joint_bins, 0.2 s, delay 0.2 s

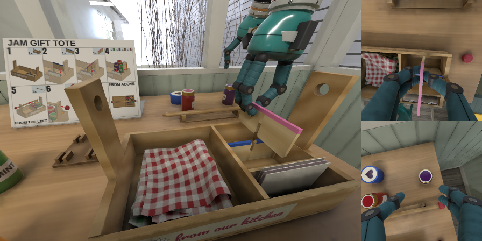R joints 86 57 -66 66 -102 77 -54, 659 -321 182, 37 -5 -93, -14 -99 -1, 69, tips 0 -44 145, 12 42 147, -12 43 147. L joints 107 -6 -74 49 -88 93 -13, 399 -202 128, 0 8 -100, 1 -100 -8, 0, tips 0 9 145, 12 -7 147, -12 -8 146. Torso joints 486. Base. Head -10 30. Camera 197 -16 227, 85 -15 -50, -17 -99 0

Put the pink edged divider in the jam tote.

128 128 128 128 128 128 128 141 128 128 128 128 128 128 128 128 128 126 129 127 131 128 127 132 0 128 128 128 128 128 128 128 128 128 128 128 128 128 128 128
